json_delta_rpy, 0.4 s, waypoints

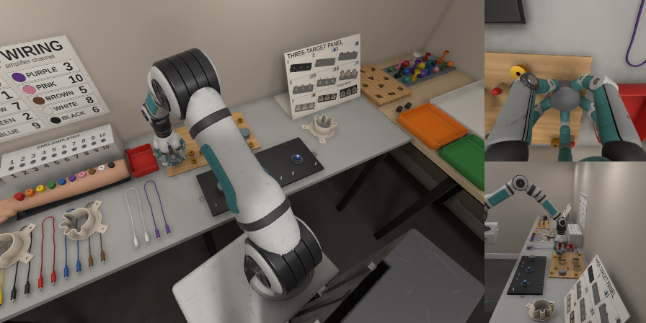R 647 11 34, -1 0 -100, 91 41 0, 43, tips 0 -30 145, 28 -9 145, 18 24 145, -18 23 145, -28 -9 145. Base. Head -37 54. Camera 2 143 816, 47 -36 -81, -60 -80 0

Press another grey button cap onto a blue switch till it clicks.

{"arm": {"position": {"x": -21.1, "y": -19.2, "z": 56.3}, "grip": 0.18, "thumb": {"thumb_x": 0.0, "thumb_y": 18.5, "thumb_z": -9.3}, "index": {"index_x": -23.0, "index_y": 8.0, "index_z": -12.0}, "middle": {"middle_x": -16.7, "middle_y": -22.4, "middle_z": -14.8}, "ring": {"ring_x": 15.6, "ring_y": -20.7, "ring_z": -13.6}, "little": {"little_x": 24.6, "little_y": 7.5, "little_z": -13.6}}, "base": {"forward": 0.0, "left": -0.1, "turn_left": 0.0}, "head": {"pan": 0.2, "tilt": -0.1}}
